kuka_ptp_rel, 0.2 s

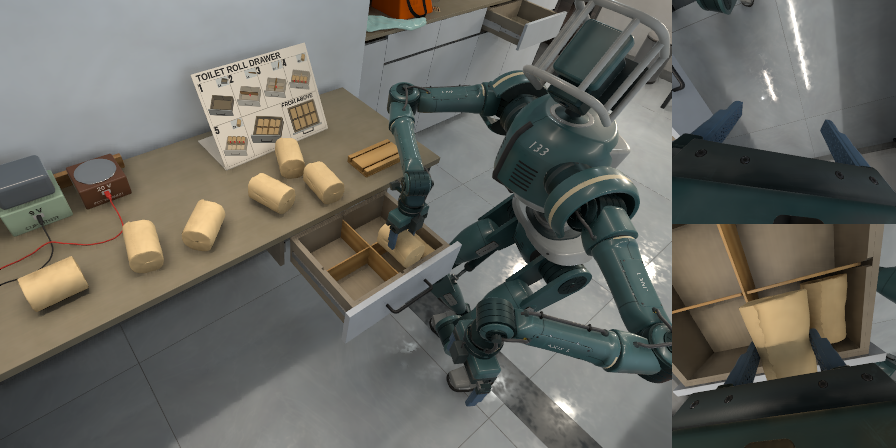R joints 87 10 -100 98 -95 80 149, 385 31 811, 0 0 -100, -87 -50 0, 66. L joints 13 82 -9 107 83 -96 19, 370 459 874, 0 0 -100, 0 100 0, 110. Torso joints 319. Base. Camera 742 817 1727, -14 -68 -72, -99 13 7

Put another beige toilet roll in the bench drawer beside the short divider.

R: PTP_REL {A1 -1.54, A2 -0.28, A3 -1.21, A4 -0.88, A5 -1.59, A6 -1.30, A7 -0.19}
R: GRIP(64.7)
L: PTP_REL {A1 -0.07, A2 0.05, A3 0.03, A4 0.00, A5 0.04, A6 0.06, A7 -0.01}
